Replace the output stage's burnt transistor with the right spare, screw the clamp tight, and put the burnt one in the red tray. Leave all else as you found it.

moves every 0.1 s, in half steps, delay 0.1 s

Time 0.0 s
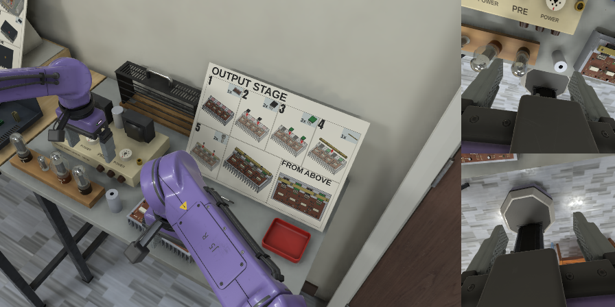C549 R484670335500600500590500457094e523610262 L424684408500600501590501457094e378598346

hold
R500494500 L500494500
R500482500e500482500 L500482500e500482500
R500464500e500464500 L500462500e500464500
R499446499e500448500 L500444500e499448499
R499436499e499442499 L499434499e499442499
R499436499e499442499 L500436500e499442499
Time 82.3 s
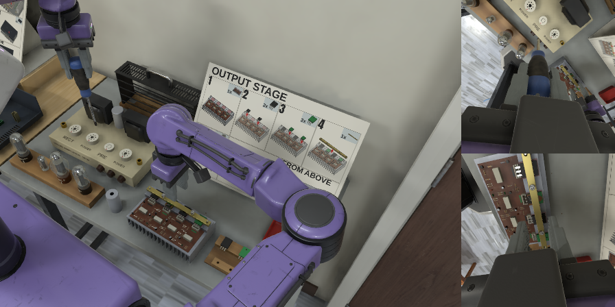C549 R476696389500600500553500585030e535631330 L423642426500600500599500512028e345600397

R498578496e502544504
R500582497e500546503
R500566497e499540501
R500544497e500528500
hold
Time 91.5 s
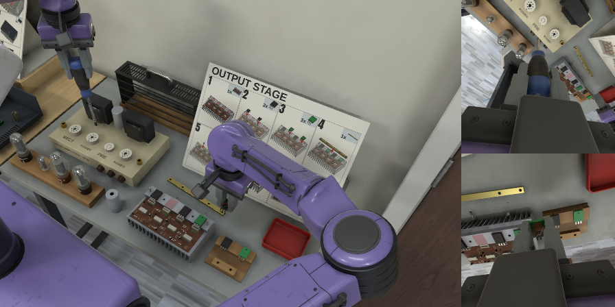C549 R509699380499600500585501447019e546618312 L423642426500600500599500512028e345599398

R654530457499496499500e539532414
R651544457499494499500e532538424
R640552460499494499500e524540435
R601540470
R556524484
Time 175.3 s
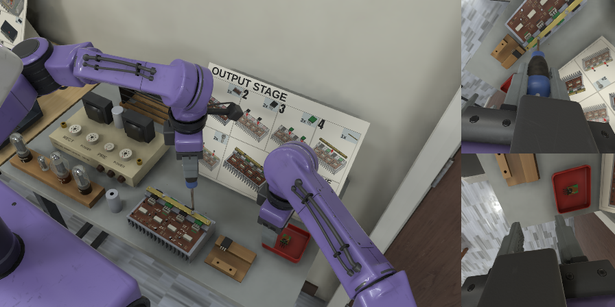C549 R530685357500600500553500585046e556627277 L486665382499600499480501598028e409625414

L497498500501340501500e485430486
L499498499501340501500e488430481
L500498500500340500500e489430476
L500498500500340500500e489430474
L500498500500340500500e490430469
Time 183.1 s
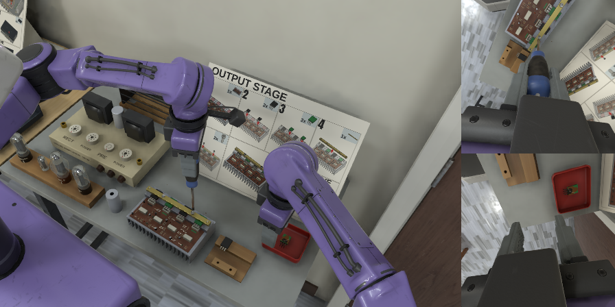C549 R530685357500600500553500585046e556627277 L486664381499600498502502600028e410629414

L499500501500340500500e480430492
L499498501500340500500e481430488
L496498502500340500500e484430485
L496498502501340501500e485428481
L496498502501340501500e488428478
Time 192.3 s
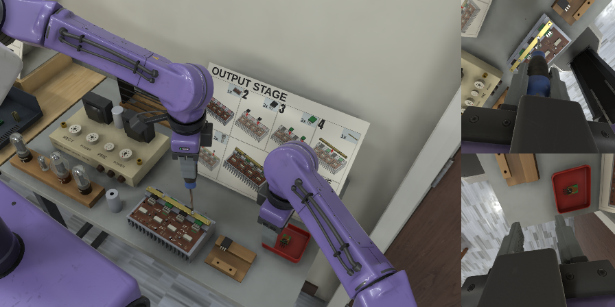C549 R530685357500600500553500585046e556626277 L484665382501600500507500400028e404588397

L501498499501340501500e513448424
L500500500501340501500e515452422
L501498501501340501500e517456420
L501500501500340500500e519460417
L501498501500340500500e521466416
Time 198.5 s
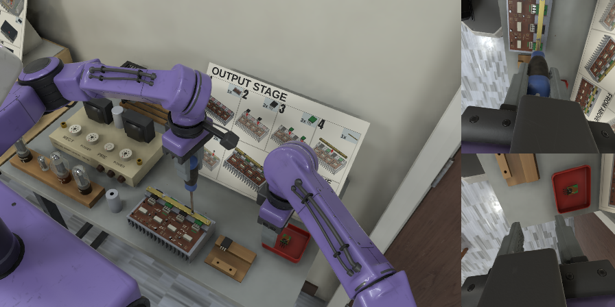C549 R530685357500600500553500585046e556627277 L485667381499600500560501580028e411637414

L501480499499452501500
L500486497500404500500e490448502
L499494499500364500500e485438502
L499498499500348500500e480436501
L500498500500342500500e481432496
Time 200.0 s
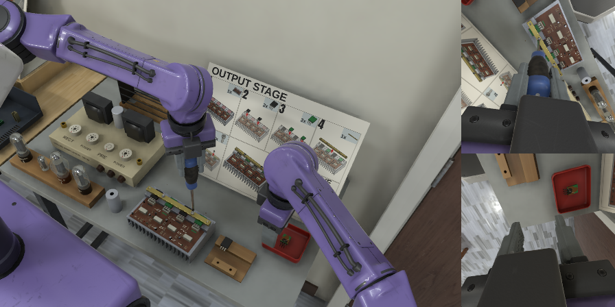C549 R530685357500600500553500585046e556627277 L485665382502600499407501462028e405602407

L500498500501348501500e501438455
L501498501501390501500e501454463
L501498501500438500500
hold
L499500501
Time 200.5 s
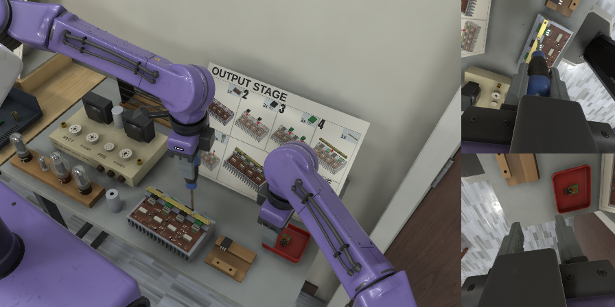C549 R530685357500600500553500585046e556627277 L484665382501600500473501404028e405591400

hold
hold
L497504500500502500500
L497508503500504500500
L497516503
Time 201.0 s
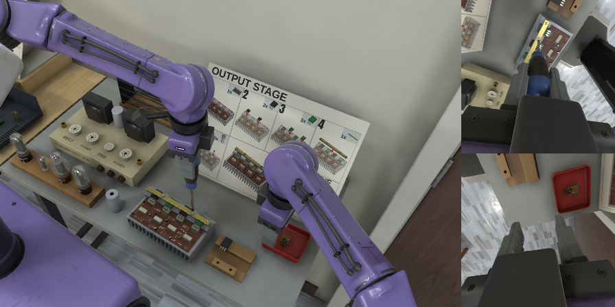C549 R530685357500600500553500585046e556627277 L484665382501600500475500403028e405591400

L497522503500510500500
L497518500500542500500
L497512500500582500500e501540531
L499512499500614500500e502554540
L499512501499630501500e503562541
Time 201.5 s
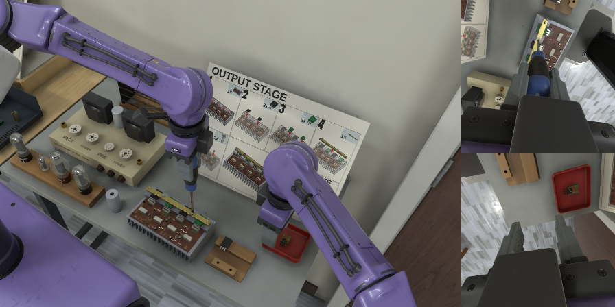C549 R530684357500600500553500585046e556626277 L484667382502600500458501409028e404594402

L499510501499636501500e504564537
L497510500500636500500e504564534
L497510500500636500500e504564531
L497510500500636500500e504564528
L499510501499638501500e505564524
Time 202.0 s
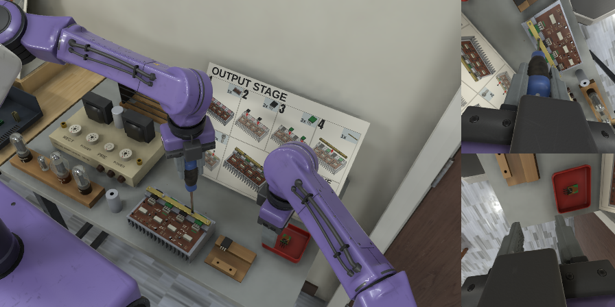C549 R530684357500600500553500585046e556626277 L485667382501600499403501478028e405605409

L499510501499638501500e508564521
L499510501499636501500e508564518
L496510502500630500500e506562517
L496510502500594500500
L497510503499554501500
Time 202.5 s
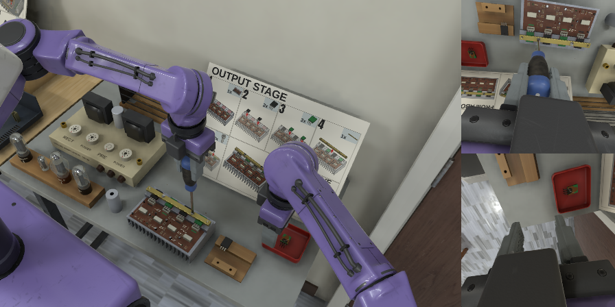C549 R530685357500600500553500585046e556627277 L485667382500600499424501565028e406617413

L499510501499522501500
hold
hold
hold
L499510501499526501500
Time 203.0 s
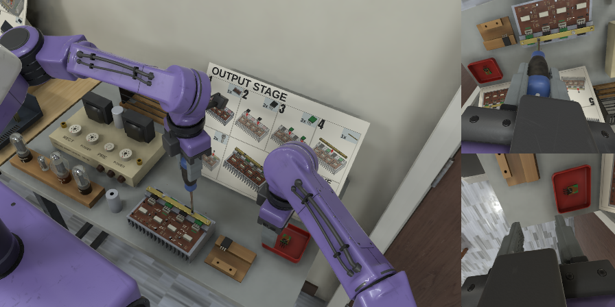C549 R530685357500600500553500585046e556626277 L485667382500600498442501581028e406620414

L499510501499550501500
L499510501499572501500
L499510501499574501500e507540504
L497510500501556501500
hold
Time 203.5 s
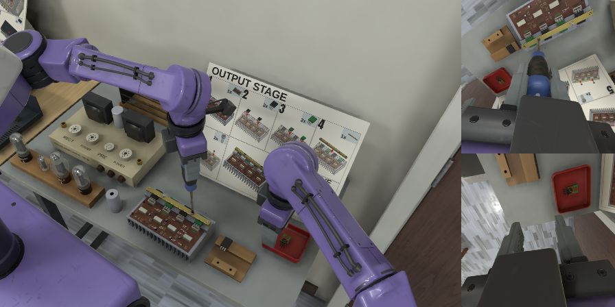C549 R530685357500600500553500585046e556627277 L485667382500600498469501595028e407623414

hold
L499510501499504501500
hold
hold
hold
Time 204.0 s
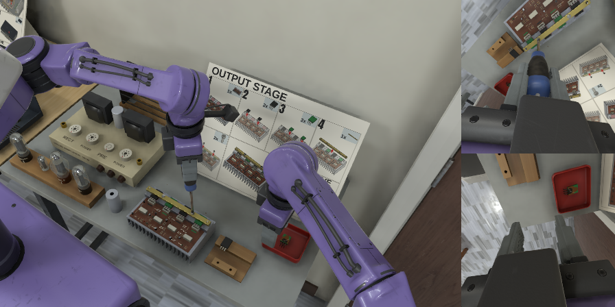C549 R530684357500600500553500585046e556627277 L485667382500600499482501598028e407625414

L499510501500526503500
L499510501500552503500
L499510501500572503500
L499510501500574503500e510540501
L497510500500556500500e507534501
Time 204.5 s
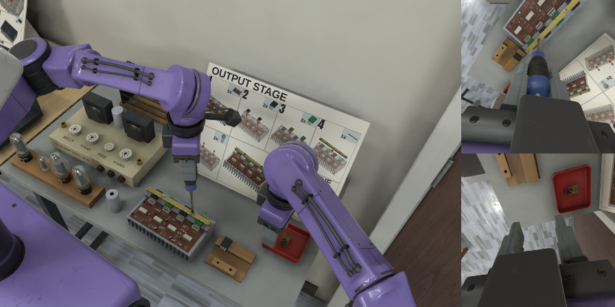C549 R530685357500600500553500585046e556627277 L485667381499600499503501600028e408627414

hold
hold
L499510501
L500510503500502503500
hold
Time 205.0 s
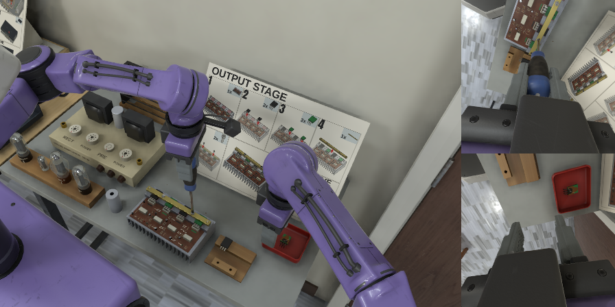C549 R530684357500600500553500585046e556627277 L484667381500600499527501596028e408631415

hold
L499510501500526503500
L499510501500550503500
L499510501500570503500
L500510503500574503500e511538497
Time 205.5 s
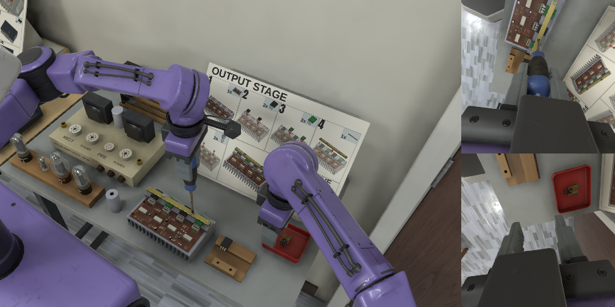C549 R530684357500600500553500585046e556627277 L484667381499600499537501593028e409632415

L499510501501556501500
L499510501500534500500
hold
hold
hold
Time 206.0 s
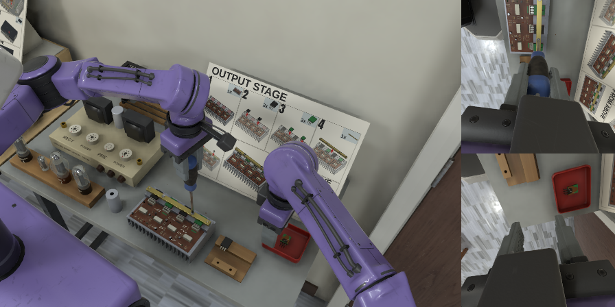C549 R530684357500600500553500585046e556627277 L484667381499600500566501575028e410636414

L501510501500500503500
hold
hold
L499510501
L499502501
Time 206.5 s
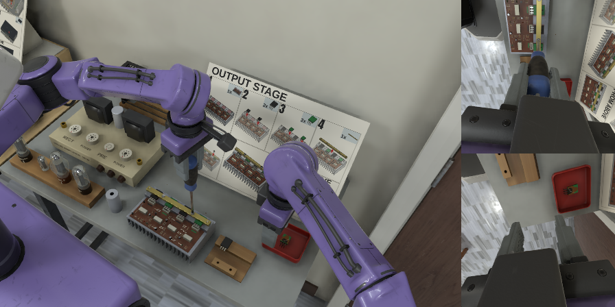C549 R530684357500600500553500585046e556627277 L484667381499600500567501575028e410636414

L499490501
L499484501499474501500
L499484499501430501500
L499488499501386501500e487442502
L500496497500360500500e486440501
L501498499500350500500e483438498
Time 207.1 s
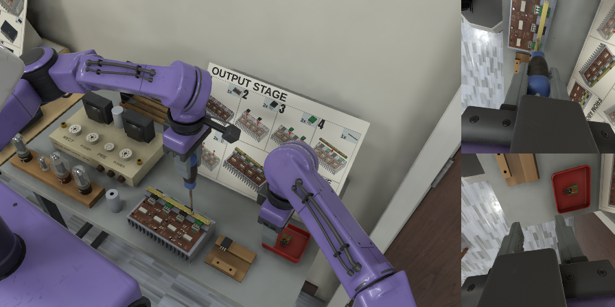C549 R530684357500600500553500585046e556627277 L484666382498600500542501591028e409630414

L500500500500348500500e483436495
L500498500500348500500e484434491
L501498499500348500500e487434488
L500498497500348500500e488432483
L501498499500346500500e491432481
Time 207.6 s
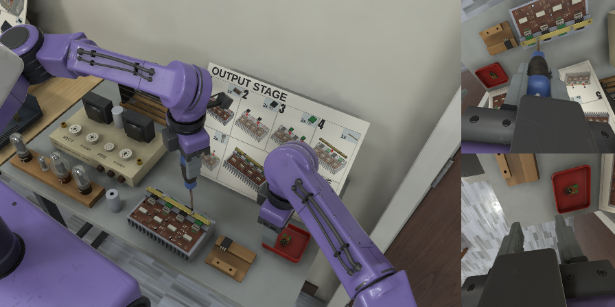C549 R530685357500600500553500585046e556627277 L485666382499600498443501582028e406618413

L500498500500346500500e491434478
L501500501501346501500e493434475
L501500501501348501500e495434470
L500500500500348500500e496434466
L501498501500348500500e496434461
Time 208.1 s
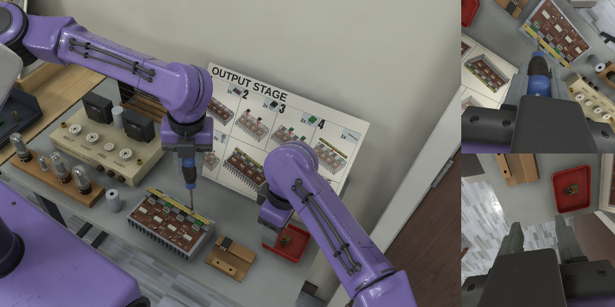C549 R530685357500600500553500585046e556626277 L485666383501600499401501489028e405604409

L501498501500346500500e497436456
L500498503500346500500e500436453
L500500503500346500500e502438450
L500498503500346500500e504440446
L499500501499348501500e506442440
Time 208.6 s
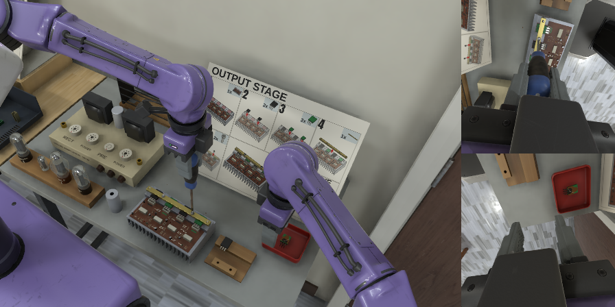C549 R530684357500600500553500585046e556626277 L484666383502600500461501408028e404591400

L499498501500348500500e509444435
L499498501500348500500e510446430
L499498501500346500500e511450426
L499498501500346500500e514456423
L499498501500372500500e513466436
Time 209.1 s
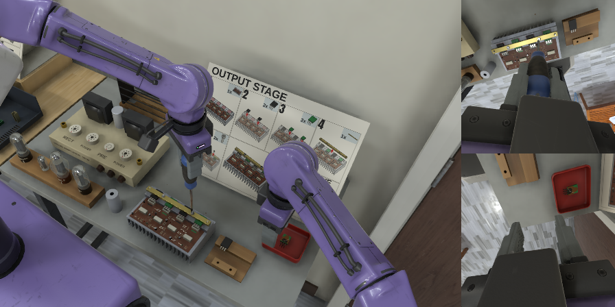C549 R530685357500600500553500585046e556626277 L484666382500600501562500421028e406580387

L499498501500418500500
hold
L499500501
hold
hold
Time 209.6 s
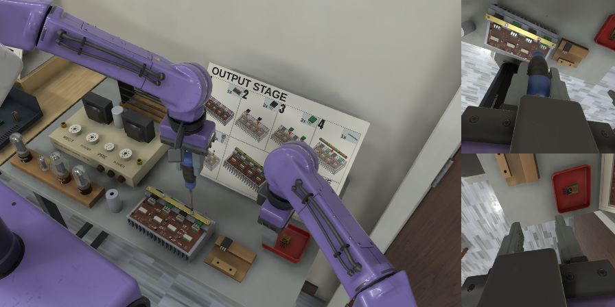C549 R530685357500600500553500585046e556626277 L484666382500600501595500467028e407576379

L500502497
L501506496503500500500
L501514496
L500520497501506499500
L501516499500542500500
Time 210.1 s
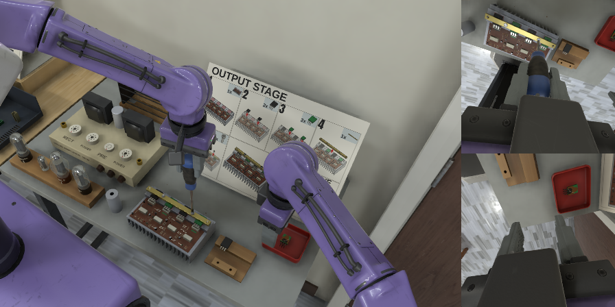C549 R530685357500600500553500585046e556626277 L484667382500600502595501468028e408576378

L500512500500584500500
L500512500500616500500e488536566
L500512500497632500500e485546576
L500510500497636500500e487552576
L499510501497638500500e489554571
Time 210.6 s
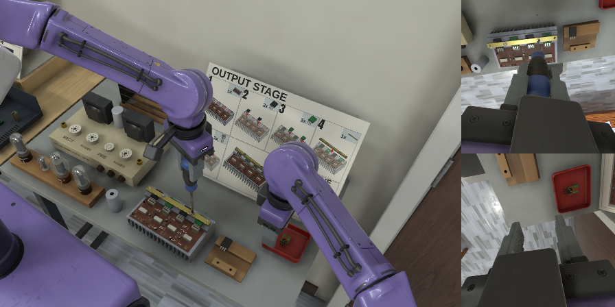C549 R530685357500600500553500585046e556626277 L484667382501600502558501419028e407580386

L500510500497638500500e493556567
L500510500497638500500e494558563
L500510500499638501500e495560558
L500510500497630500500e498560552
L499510501497596500500e499546537
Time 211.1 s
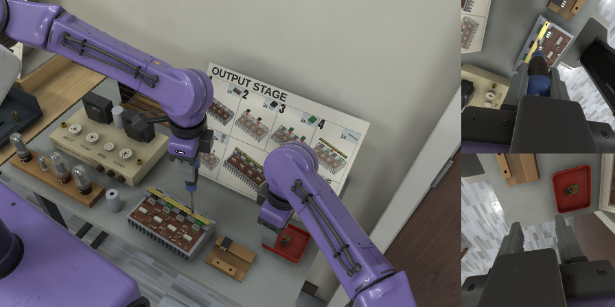C549 R530685357500600500553500585046e556626277 L484667382502600500468501405028e405590398

Le498528523
hold
hold
hold
L500510500500502500500
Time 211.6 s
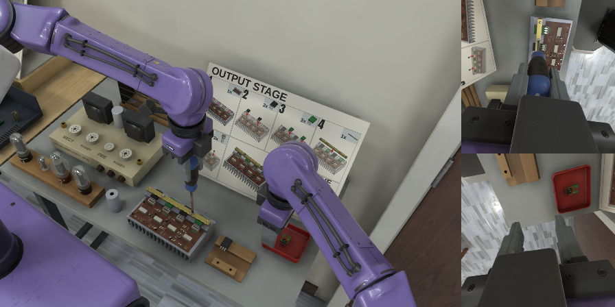C549 R530684357500600500553500585046e556626277 L484667382502600499439500421028e405595403

hold
hold
hold
L500510500499524501500
L500508500499548501500
L500508500499568501500e501534523
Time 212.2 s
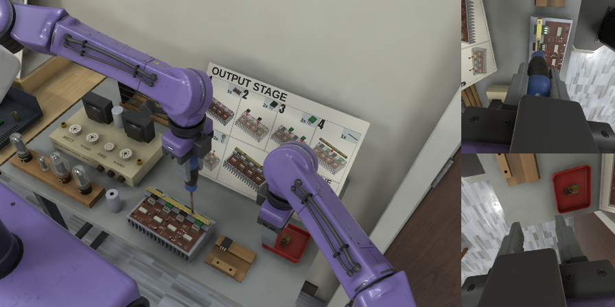C549 R530684357500600500553500585046e556626277 L484667382502600499437501422028e405595403

L499508501499576499500e501540525
L499508501499578499500e500542527
L499508501499574499500e501538523
L499508501500554500500
hold
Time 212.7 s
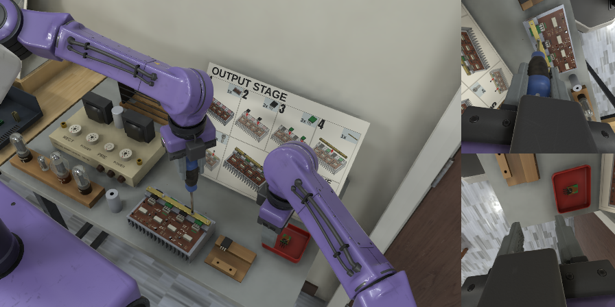C549 R530684357500600500553500585046e556626277 L485667382501600498408501461028e405601407

hold
L499508501500504500500
hold
hold
L500508500500524500500
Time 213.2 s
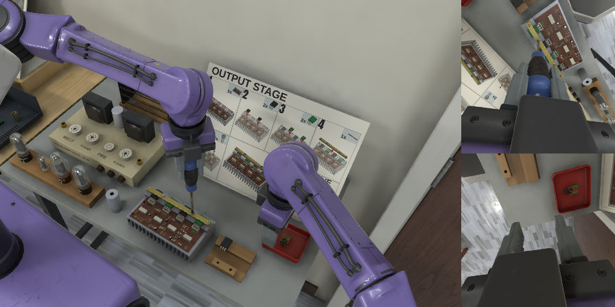C549 R530684357500600500553500585046e556626277 L485667382501600498404501474028e405603408

L500508500500548500500
L499508501500568500500
L499508501499576501500e504540517
L499508501499578501500
L499508501500576500500
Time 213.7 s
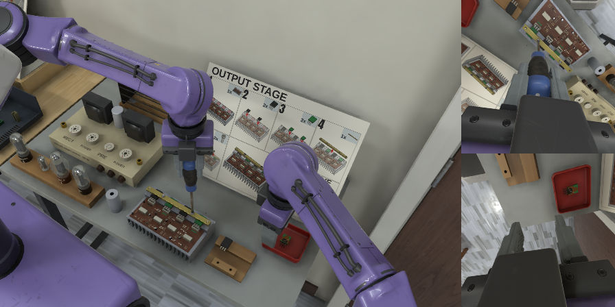C549 R530684357500600500553500585046e556626277 L485667382501600498400501503028e405606409

L499508501500556500500
hold
hold
hold
hold
